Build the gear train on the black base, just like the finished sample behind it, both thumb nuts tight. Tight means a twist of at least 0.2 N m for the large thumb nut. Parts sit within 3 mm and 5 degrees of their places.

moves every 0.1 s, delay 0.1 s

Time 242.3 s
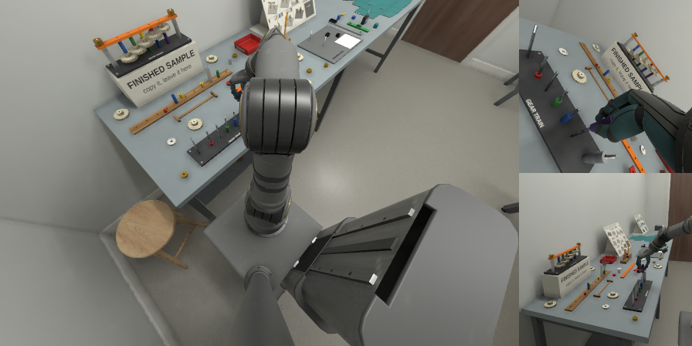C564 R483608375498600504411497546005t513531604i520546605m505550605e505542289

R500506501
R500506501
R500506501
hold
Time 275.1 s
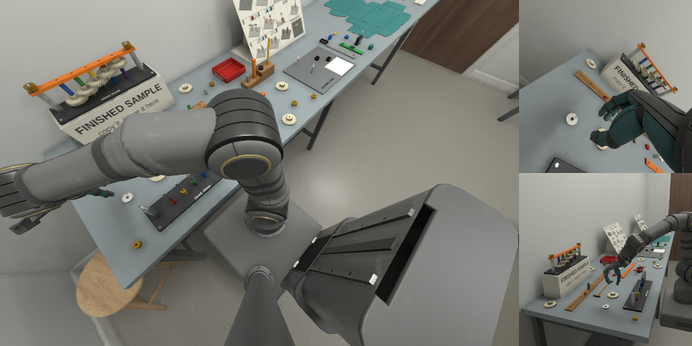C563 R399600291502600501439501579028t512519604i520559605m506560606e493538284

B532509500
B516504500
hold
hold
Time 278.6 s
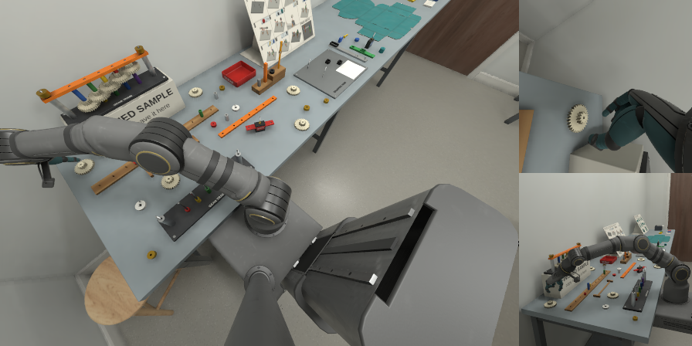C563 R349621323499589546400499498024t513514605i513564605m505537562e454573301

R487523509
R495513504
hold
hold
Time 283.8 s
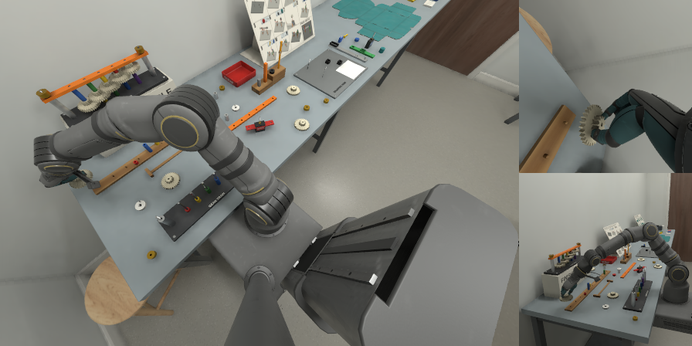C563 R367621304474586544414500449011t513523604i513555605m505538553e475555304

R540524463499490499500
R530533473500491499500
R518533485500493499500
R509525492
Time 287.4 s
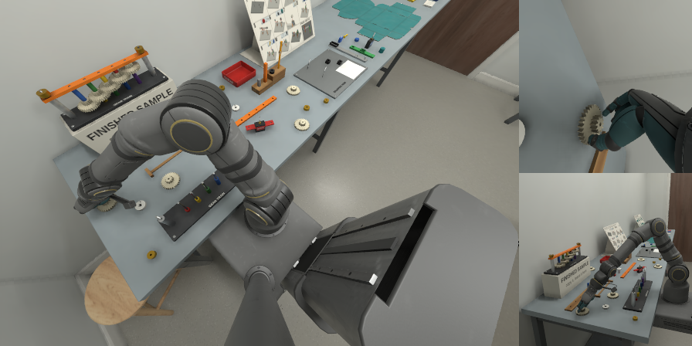C563 R378632293470587540420500440025t512513604i513565606m505537562e480551300

R503463497
R502473498
hold
R501493500
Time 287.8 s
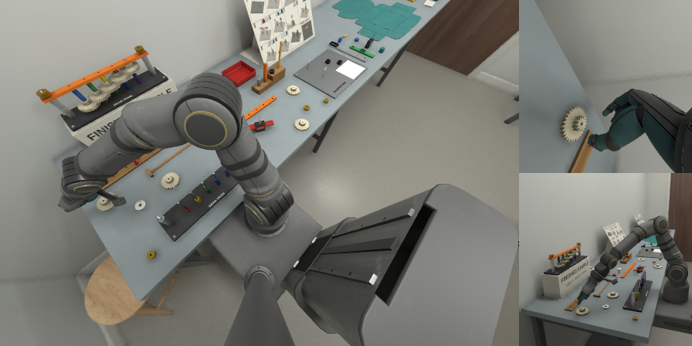C563 R379623292470587540420500440025t512513604i513565606m505537562e484550301

hold
hold
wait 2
Rt500497501i501504501m500500504
Rt500490501i502512501m499504519
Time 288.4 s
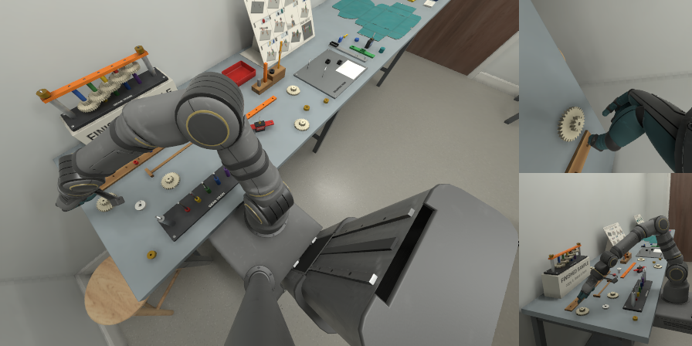C563 R379622292470587540420500439025t512513604i513565606m505537562e484550301

Rt500482500i504519500m499524537
Rt500480498i505518498m500546537
Ri504512498m501545524
Ri504505498m501533507
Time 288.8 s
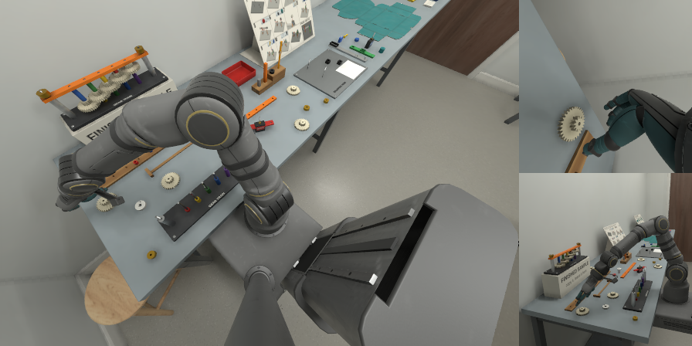C563 R379622292470587540420500439068t512495604i517585605m504566603e484550301

Rm501516500
hold
Rm500503500
Rt500506501i500496501m500497500
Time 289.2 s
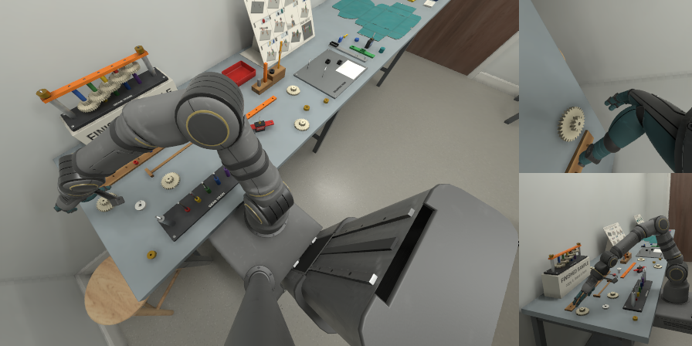C563 R379622292470587540420500439081t512490603i520588604m505589605e484550301

R499500502495500496500t500512501i500488501m500491500e496506515
R498499503490500492500t500516501i500484501m500488500
R497500505485500488500t500513500i500486500m500487500
R497501506483500487500t500512500i500487500m500488500
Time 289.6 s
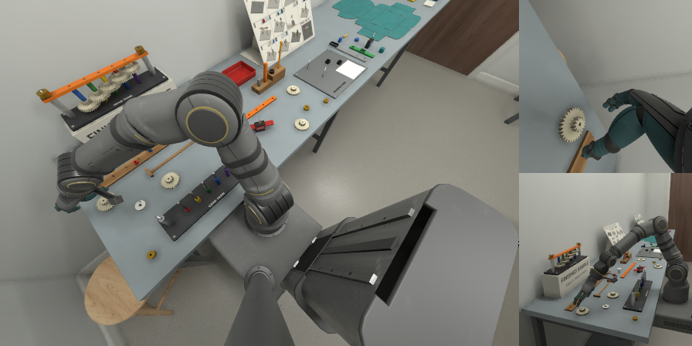C563 R379622292474590535420500440062t512503604i520575605m505580605e483552307

R497503506482500487500t500507500i500494500m500488500
R498505506481500486500t500507500i500494500m500493500
R497506505481500486500m500495500
R497507505481500486500t500501500i500499500m500499500
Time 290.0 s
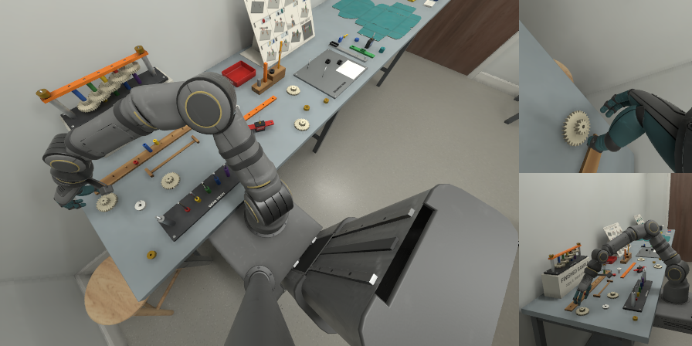C563 R379623293487598517420500440042t512512604i520566605m505567605e478559317

R498509505485499489500t501506500i500497500m500497500
R498511504489500492500t501500500i500499500m500499500
R499509503t501506500i500497500m500497500
R499505502497500498500t500499500i500501500m500499500
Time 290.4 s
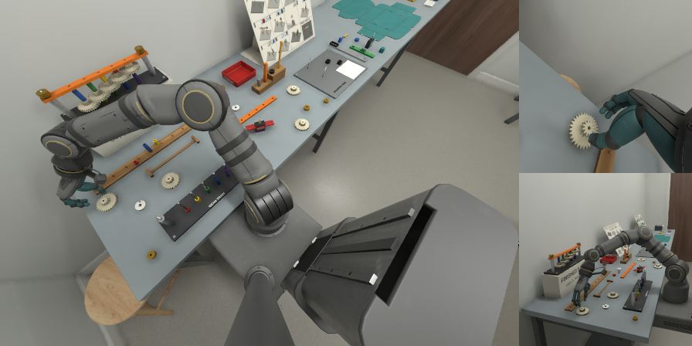C563 R378626294499600502421500439036t513516604i520564605m505565605e474566322

R500502501i500501500
hold
hold
hold
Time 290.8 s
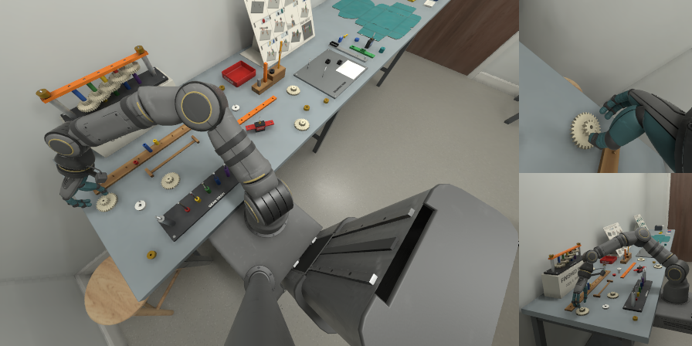C563 R378627294500600500421500439036t513515604i520564605m505564605e473566322

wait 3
R502512501500501500500
R502523501500502500500
R502523501
R502515501
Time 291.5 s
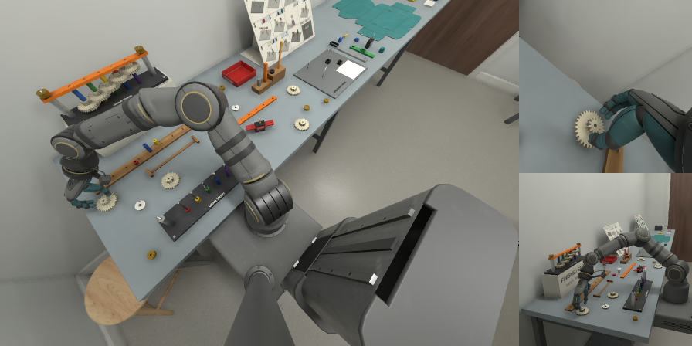C563 R378631294500600500420500440037t513515604i520564605m505564605e473567322

R501506501500501500500
hold
hold
hold
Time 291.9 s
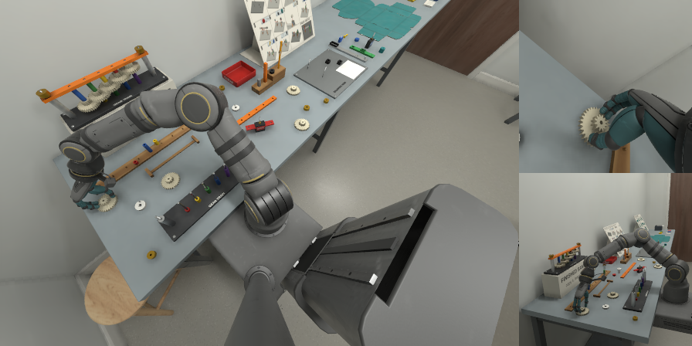C563 R378634294500600500419500441036t513515604i520564605m505564605e473567323

Rt500503500i500498500m500498500
Rt500505500i500495500m500495500
hold
Rt500504500i500496500m500495500
Rt500504500i500496500m500495500
Rt500504500i500496500m500495500
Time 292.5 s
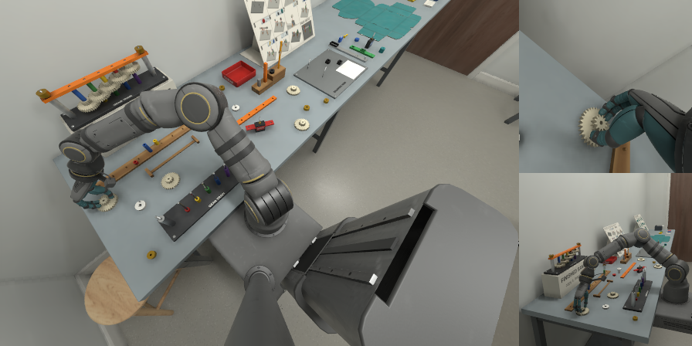C563 R378634294500600500419500441025t513520605i520559605m505558605e473567323

Rt500504500i500496500m500495500
Rt499500500i500499500m501500500
Rt500506498i499498499m500498499
Rt501513497i499495499m500496498
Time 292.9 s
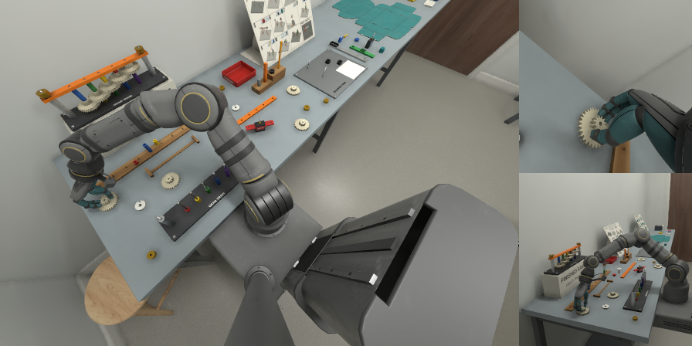C563 R378634294500600500419500441022t513521605i520557605m506556605e473567323

R501499500t502517495i499493498m499493497
R501494500
R501487500500501500500i499491498m500492497
R502476497500507500500t500509498i499494499m500494498
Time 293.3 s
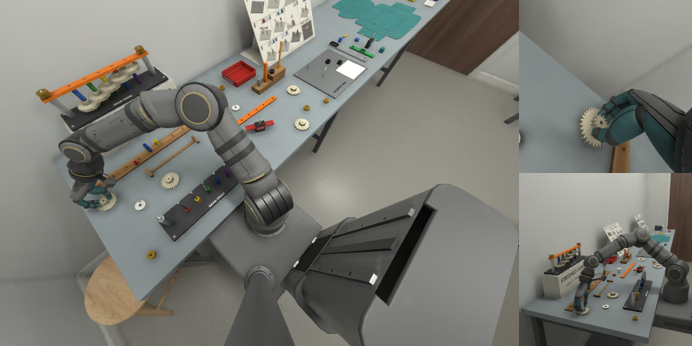C563 R379633294500600500419500441018t514525604i520556605m505555605e473567322

R504468492500515500500
R509466483500521500500
R513469475500524500500
R516474469500525500500t500511497
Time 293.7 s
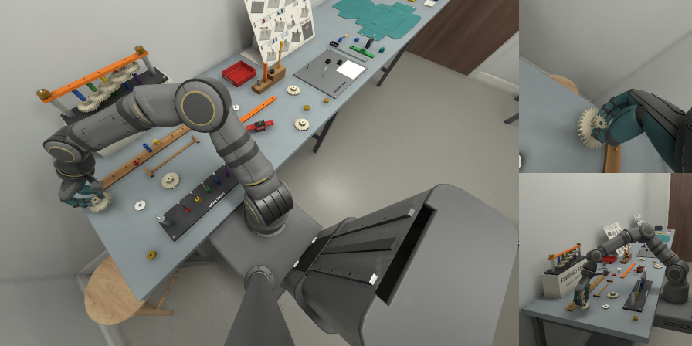C563 R380624290500600500410501457019t513524604i520556605m505555605e478558314

R517476465499525500500t500513496i499494498m500494498
R518478465500525501500t501515496i499493498m500493498
R518479464500525501500
R518479464500525500500t501515495m500492497
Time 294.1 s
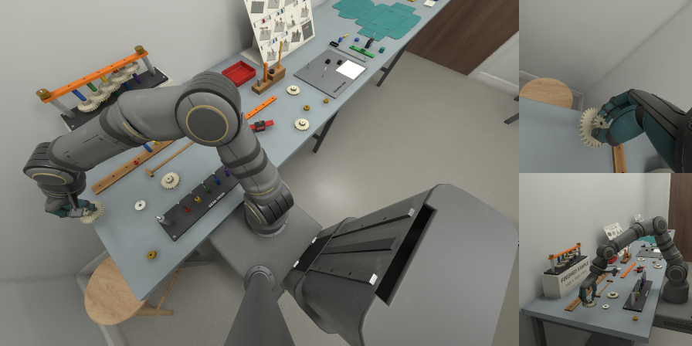C563 R385618280500600500402500478018t513524604i521555605m505555605e483551303

R518479464499525500500t501512496m500493497
R518479464499525500500t501513496
R518479464500526500500t501514496i498493498m500492497
R518479464500526500500
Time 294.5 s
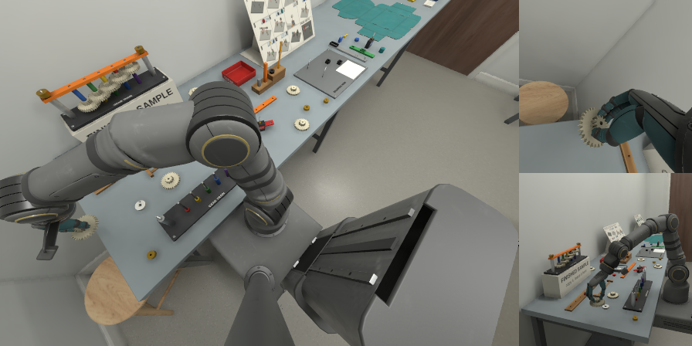C563 R391611268501600500400501508018t513524604i520555605m505555605e491546289

R518478464500526501500
R518479464500526501500
R518479464500525501500
R518479464500525500500
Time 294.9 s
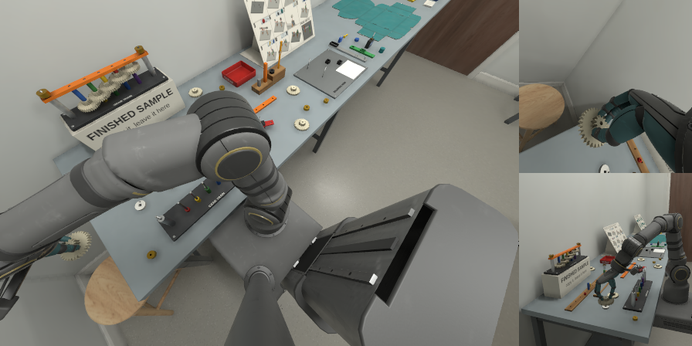C563 R397605256500600500406500535018t513524604i520555605m505554605e491546285

R517481464500525500500
R516491467500526500500
R514502472500524500500
R510510481500518500500
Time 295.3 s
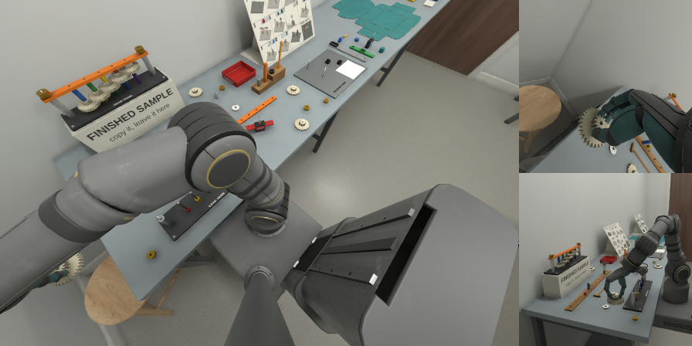C563 R401601246500600500419500558018t513524604i520555605m505554605e485548283

R506512490
R503509497t500512497m501494498
Rt500509497i499495498m501495498
hold
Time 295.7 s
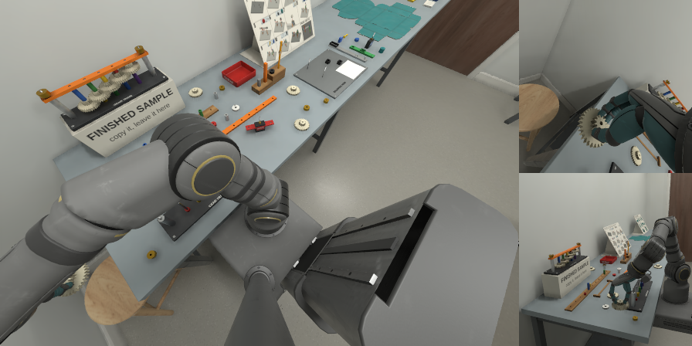C563 R403604243500600500424500565018t513524604i520555605m505555605e482549281

Rt500510497i499495499
R500500501
hold
hold
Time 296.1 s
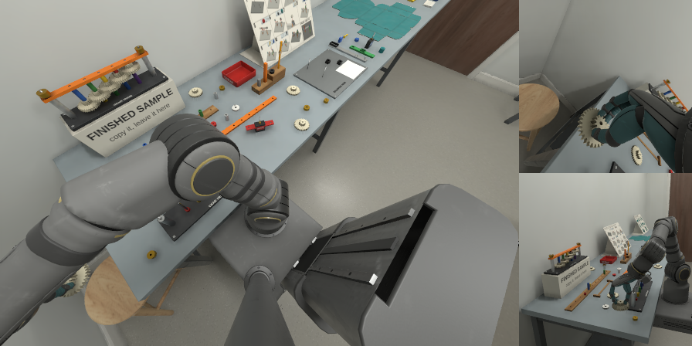C563 R403604243500600500424500565019t513524604i520555605m505555605e482549281

hold
R500499502
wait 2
B500497500
B500488500
B500475500
B500461500
